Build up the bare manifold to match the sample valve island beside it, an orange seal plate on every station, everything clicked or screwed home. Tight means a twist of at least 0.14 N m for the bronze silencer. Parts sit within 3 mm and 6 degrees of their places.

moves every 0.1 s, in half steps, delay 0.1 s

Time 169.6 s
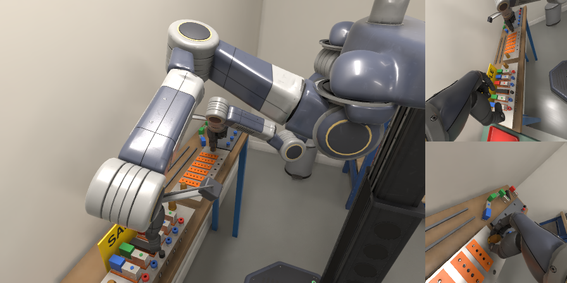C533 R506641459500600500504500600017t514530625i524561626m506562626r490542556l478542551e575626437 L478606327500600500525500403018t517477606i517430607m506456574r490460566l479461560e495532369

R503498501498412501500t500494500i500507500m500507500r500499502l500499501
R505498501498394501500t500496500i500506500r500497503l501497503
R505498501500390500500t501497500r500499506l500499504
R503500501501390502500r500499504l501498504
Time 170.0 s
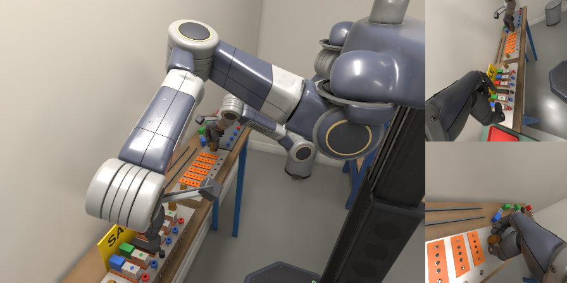C533 R506640459501600499443501582029t514524625i524568625m506569626r490540558l478540553e591630442 L478606327500600500525500403018t517477606i517430607m506456574r490460566l479461560e495532369

R502500499499392503500m501500500r500500503l501499506
R502500499498392501500r500500502
R503498501498394501500r500500502
R501498502499394503500r500500502
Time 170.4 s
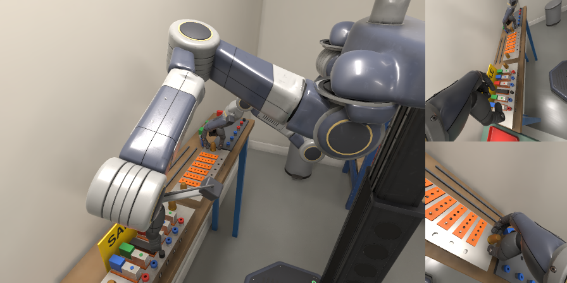C533 R507640458501600500401501514030t515524625i524569625m507569626r490540563l479539559e595630443 L478606327500600500525500403018t517477606i517430607m506456574r490460566l479461560e495532369

R501500502499392503500i499500500r500500502
R503498501498390501500r500500502
R503498501498392501500e414478531
R501498502498414501500
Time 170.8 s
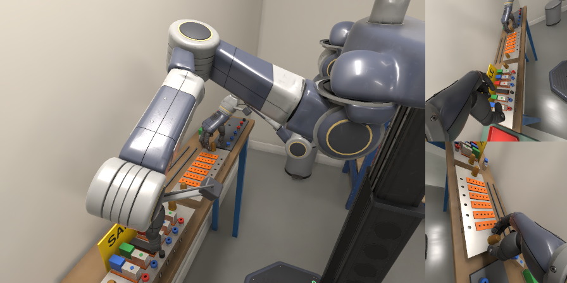C533 R507640459500600501429500429030t515524625i523569625m507569626r490540566l479539559e580628448 L478606327500600500525500403018t517477606i517430607m506456574r490460566l479461560e495532369

R502498499500440500500
R504498500500454500500
R503498501499458498500
R500498500500456500500e479484544
